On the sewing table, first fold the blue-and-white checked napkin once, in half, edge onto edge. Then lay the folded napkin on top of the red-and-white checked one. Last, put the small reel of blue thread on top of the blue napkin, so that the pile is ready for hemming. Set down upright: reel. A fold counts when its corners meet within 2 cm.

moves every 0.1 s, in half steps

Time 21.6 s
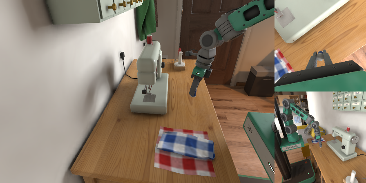C532 R562611415486598510555499584024e617488350

R455500389
R455500389
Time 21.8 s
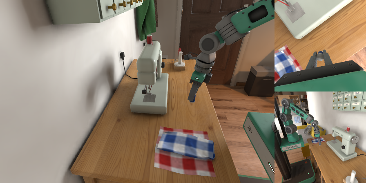C532 R557611404486598510555499584024e619487345

R454500388
R455500389
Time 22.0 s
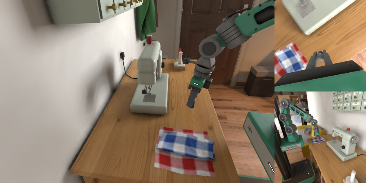C532 R553611393486598510555499584024e621487342

R455500389
R455498389
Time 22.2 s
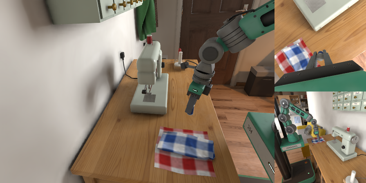C532 R549611382486598510554499584024e623487340

R452498390
R454502391
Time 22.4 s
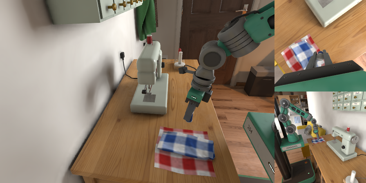C532 R545611373486598510555499584024e623487339

R460516403
R467530421
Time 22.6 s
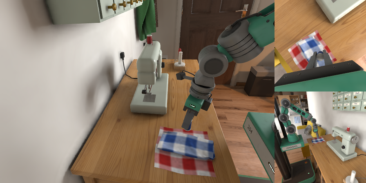C532 R540612360486598510554499584024e621487339

R480546453
R492556481
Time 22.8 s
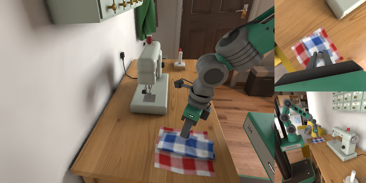C532 R538616355486599510554499584024e617488339

R497550498
R499534502
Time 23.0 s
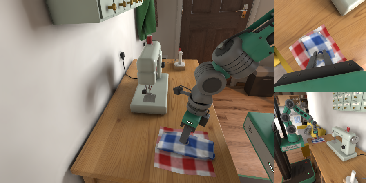C532 R538622354486599509554500584024e613489340

R500516500
hold
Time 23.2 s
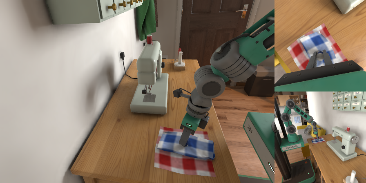C532 R538624354486599509554500584024e611489340

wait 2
R502500501500500500522
hold
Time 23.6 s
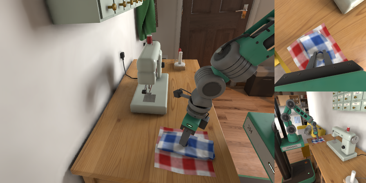C532 R538624354485599509554500584024e611489340

R500500500
hold
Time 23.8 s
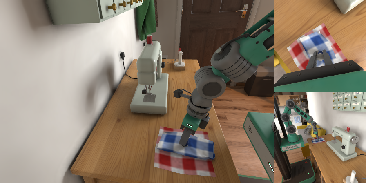C532 R538624354485599509554500584027e611489340

hold
hold
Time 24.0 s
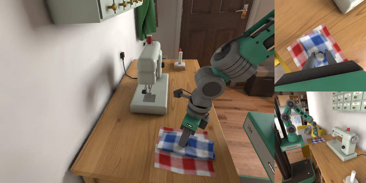C532 R538624354485599509554500584045e611489340

hold
hold
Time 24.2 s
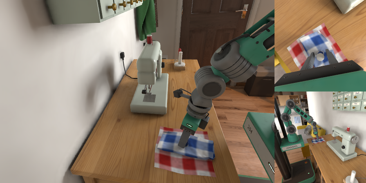C532 R538624354485599509554500584046e611489340

R500484500500500500514
R500456500
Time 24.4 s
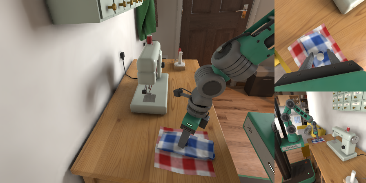C532 R538622354485599509554500584058e612489340

R503428500
R508410496
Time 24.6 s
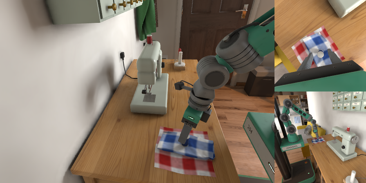C532 R538614354485598509554500584060e618488339

R518404489502500501520
R534404478503500502500
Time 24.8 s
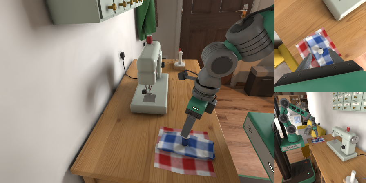C532 R540604353484598510554500584073e626486338

R544410471
R543422472502500501500
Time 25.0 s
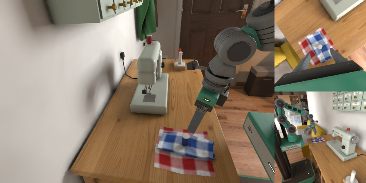C532 R544597351483598511554500584080e637487338

R531446478
R516474489500500500500
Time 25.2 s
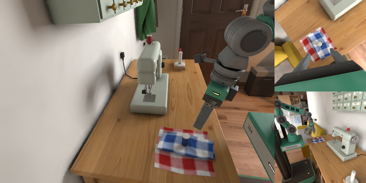C532 R548590348482598511554500584080e645488339

hold
hold
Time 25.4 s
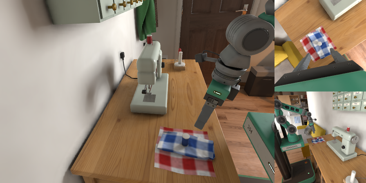C532 R548590348482598511554500584080e646488339

hold
hold
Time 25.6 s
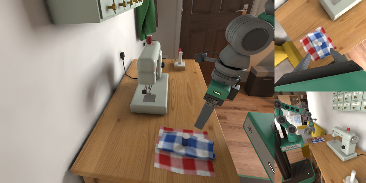C532 R548590348482598511554500584080e646488339

hold
hold
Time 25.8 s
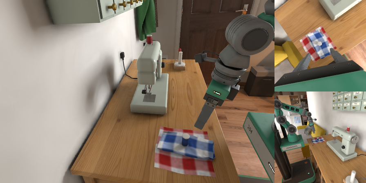C532 R548590348482598511554500584080e645488339

hold
hold
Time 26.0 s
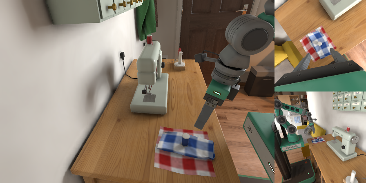C532 R548590348482598511554500584080e645488339

hold
hold
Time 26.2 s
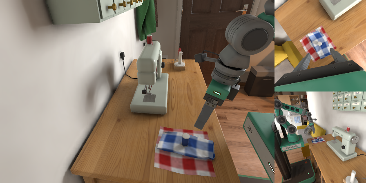C532 R548590348482598511554500584080e645488339

done
